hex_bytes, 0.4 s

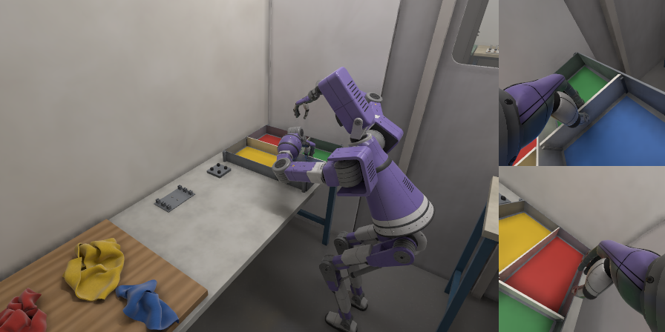R 300 737 1773, 0 100 0, -82 0 57, 34, tips 15 22 125, 21 71 126, 4 72 126, -13 72 122. L 324 905 1545, 3 100 2, -75 4 -66, 2, tips 15 -36 124, 20 -55 125, 5 -52 125, -13 -49 122. Base. Camera 1760, -1 52 85, 100 2 0

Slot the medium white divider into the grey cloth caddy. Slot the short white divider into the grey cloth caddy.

800800800800800800A578008008008008008008008008008008008008007FC7FD800800800C4A8018A58057FF7618028007478027FE72F803800800800
